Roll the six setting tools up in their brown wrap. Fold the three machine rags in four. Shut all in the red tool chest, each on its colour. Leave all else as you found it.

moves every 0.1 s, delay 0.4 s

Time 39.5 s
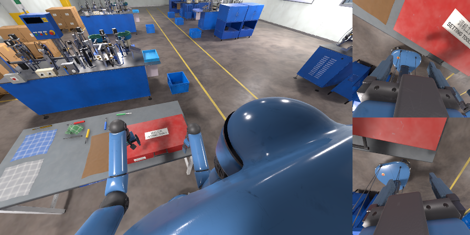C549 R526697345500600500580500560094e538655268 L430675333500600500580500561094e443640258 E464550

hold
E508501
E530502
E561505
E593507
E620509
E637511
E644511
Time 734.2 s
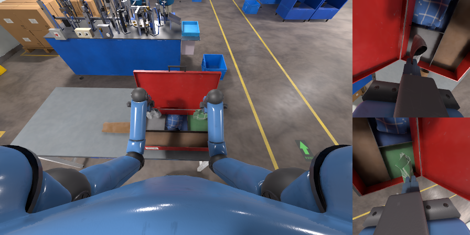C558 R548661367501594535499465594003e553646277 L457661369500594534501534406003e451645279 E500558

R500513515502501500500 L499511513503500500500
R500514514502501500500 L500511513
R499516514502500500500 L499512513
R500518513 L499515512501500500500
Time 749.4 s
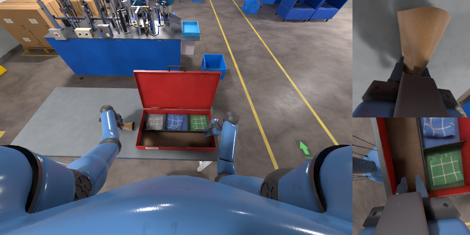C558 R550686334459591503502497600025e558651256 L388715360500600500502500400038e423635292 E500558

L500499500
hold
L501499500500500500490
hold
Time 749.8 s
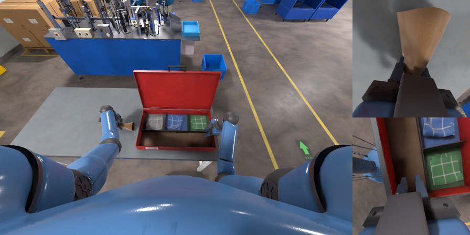C558 R550686334459591503502497600025e558651256 L388715360501600500502500400038e424635291 E500558

hold
L500499499
hold
hold
hold
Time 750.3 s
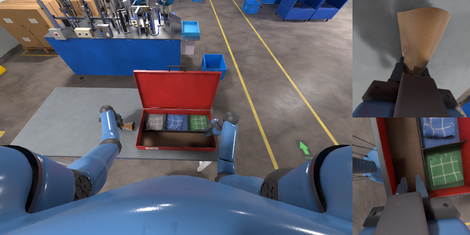C558 R550686334459591503502497600025e558651256 L389714360501600500502500400037e424635291 E500558

hold
L500498500
L501496500
L501494500
L500493500
L500493500
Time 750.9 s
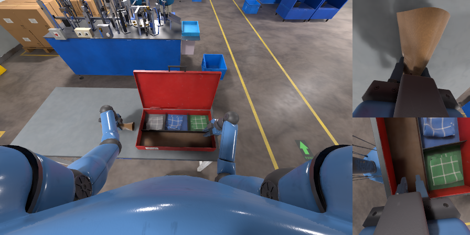C558 R550686334459591503502497600025e558651256 L389714359501600500502500400037e424636291 E500558

L500494500
L500493500
L500493500
L500493500
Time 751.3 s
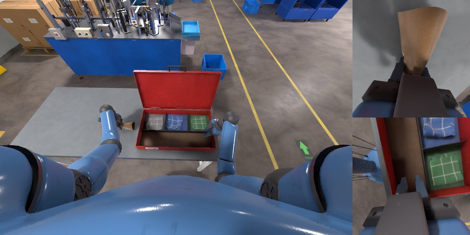C558 R550686334459591503502497600025e558651256 L389713359501600500502500400037e424636290 E500558

L501492500
L501492499
L500493499500501501500
L500493499
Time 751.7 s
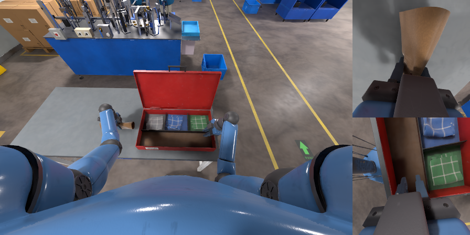C558 R550686334459591503502497600025e558651256 L389711360501600500502500400037e424636290 E500558

L500494500
L500495500
L500496500
hold
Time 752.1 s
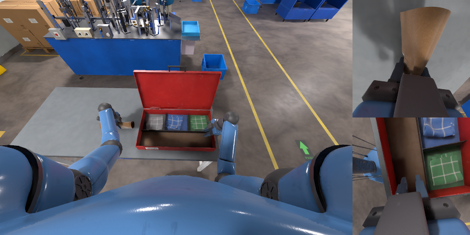C558 R550686334459591503502497600025e558651256 L389708359500600500502500400037e425637289 E500558

hold
L501492499
L501486498
L501483496499499500490
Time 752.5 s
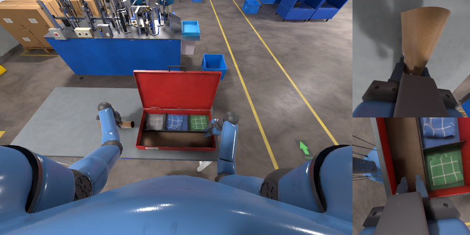C558 R550686334459591503502497600025e558651256 L389707359500600500501500400037e425637289 E500558

L500480495500499500490
L500480494500500500490
L501481493500500500490
L501482493500500500490
